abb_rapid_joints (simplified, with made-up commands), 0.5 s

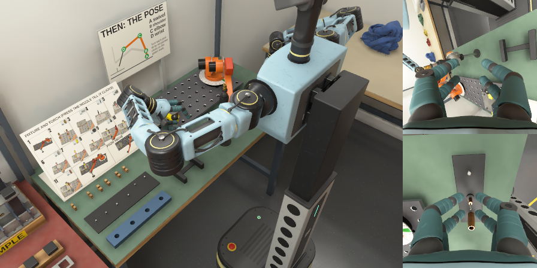R joints 76 89 -104 121 -105 67 37, 344 -370 956, 0 0 -100, -100 3 0, 19, tips 19 -18 131, 19 17 131, -19 18 131, -19 -17 131. L joints 95 86 -103 112 136 -84 -91, 334 248 1130, -31 -67 -67, 23 63 -74, 38, tips 18 27 131, 19 -27 131, -19 -27 131, -19 27 131. Torso joints 830. Base. Camera -360 886 1987, 48 -52 -70, -74 -68 -1
T_ROB_R: MoveAbsJ [76.5,88.6,-103.9,121.1,-105.2,67.0,37.1], v10, fine, tool0;
T_ROB_R: g_MoveTo 19.0;
T_ROB_R: Set_thumb [18.7,-17.7,130.8];
T_ROB_R: Set_index [18.6,17.4,131.0];
T_ROB_R: Set_middle [-18.6,17.8,130.9];
T_ROB_R: Set_ring [-18.6,-17.2,131.1];
T_ROB_L: MoveAbsJ [95.4,85.7,-102.7,112.3,135.7,-84.0,-90.9], v10, fine, tool0;
T_ROB_L: g_MoveTo 38.4;
T_ROB_L: Set_thumb [18.4,27.4,130.6];
T_ROB_L: Set_index [18.6,-27.2,130.7];
T_ROB_L: Set_middle [-18.6,-27.1,131.1];
T_ROB_L: Set_ring [-18.6,26.7,131.2];
Set_torso [829.8];
Set_base [0.0,0.0,0.0];

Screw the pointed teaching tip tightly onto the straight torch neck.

T_ROB_R: MoveAbsJ [76.0,88.1,-104.1,120.9,-106.0,66.2,37.6], v10, fine, tool0;
T_ROB_R: g_MoveTo 18.9;
T_ROB_R: Set_index [18.6,17.5,131.0];
T_ROB_R: Set_ring [-18.6,-17.5,130.5];
T_ROB_L: g_MoveTo 38.5;
T_ROB_L: Set_thumb [18.4,27.3,130.6];
T_ROB_L: Set_index [18.6,-27.5,130.7];
T_ROB_L: Set_middle [-18.6,-27.0,131.1];
T_ROB_L: Set_ring [-18.6,26.2,131.2];
